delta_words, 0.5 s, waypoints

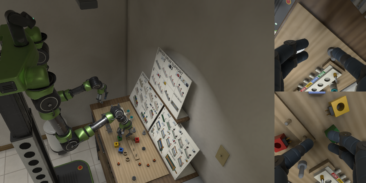R -51 1261 993, -10 100 2, -99 -10 14, 23, tips 0 -20 146, 12 20 147, -12 20 147. L -244 1229 1333, 1 100 0, 54 0 84, 39, tips 0 29 146, 12 -27 146, -12 -27 146. Base. Camera 1353, 2 65 76, 100 -4 0

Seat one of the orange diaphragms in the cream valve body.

R left 21 down 29 near 187 cw 5 tipleft 2 open 1t500500500i500501500m500501500 L right 0 open 1t500500500i500500500m500500500 B500500500
